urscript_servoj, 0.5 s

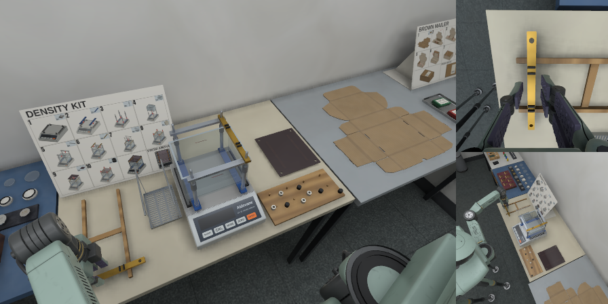R joints -84 102 91 79 78 91 -70, 653 411 868, 0 0 -100, 97 -26 0, 30. Torso joints 607. Base. Camera 325 251 1542, 50 -41 -76, -62 -79 1
servoj([-1.4694, 1.7740, 1.5817, 1.3875, 1.3689, 1.5948, -1.2295])
rq_move(190)
set_torso([0.607])
set_base([0.000, 0.000, 0.0000])

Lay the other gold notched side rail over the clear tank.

servoj([-1.4729, 1.7544, 1.5994, 1.4001, 1.3854, 1.5712, -1.2342])
set_base([0.000, 0.000, -0.0001])
